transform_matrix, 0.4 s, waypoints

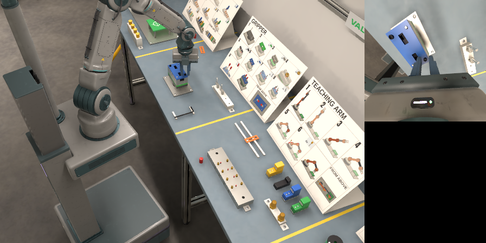R 519 36 105, 0 0 -100, 81 -58 0, 18. Base. Camera -222 -993 1160, 39 55 -74, 82 -58 0
matrix: 0.582 0.813 0.001 0.519 0.813 -0.582 0.001 0.036 0.002 0.001 -1.000 0.105; gripper: 0.018
base: 0.000 0.000 0.000

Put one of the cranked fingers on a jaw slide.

matrix: 0.524 0.852 0.002 0.521 0.852 -0.524 0.001 0.032 0.002 0.001 -1.000 0.111; gripper: 0.023
